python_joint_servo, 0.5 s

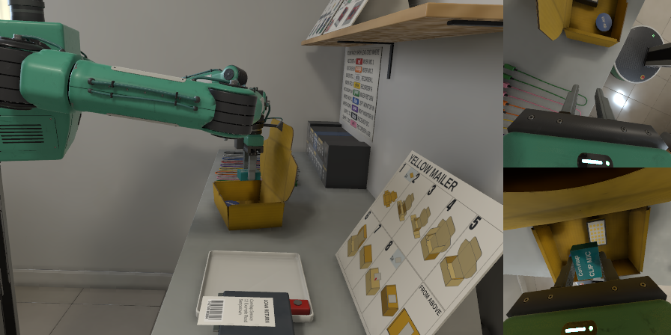R joints 81 13 -90 83 82 -87 70, 606 20 122, -1 0 -100, 0 -100 0, 43. L joints 64 46 -56 94 88 -99 -47, 608 257 185, -9 -26 -96, -100 1 9, 30. Torso joints 652. Base. Camera 278 -1143 457, 27 93 -25, 96 -27 3
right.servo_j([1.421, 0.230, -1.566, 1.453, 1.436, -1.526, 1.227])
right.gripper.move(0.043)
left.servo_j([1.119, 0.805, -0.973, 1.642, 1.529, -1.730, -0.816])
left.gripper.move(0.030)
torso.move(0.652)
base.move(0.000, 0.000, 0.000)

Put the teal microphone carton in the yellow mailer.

right.servo_j([1.320, 0.070, -1.626, 1.194, 1.363, -1.409, 1.160])
right.gripper.move(0.033)
left.servo_j([1.119, 0.804, -0.973, 1.644, 1.529, -1.730, -0.814])
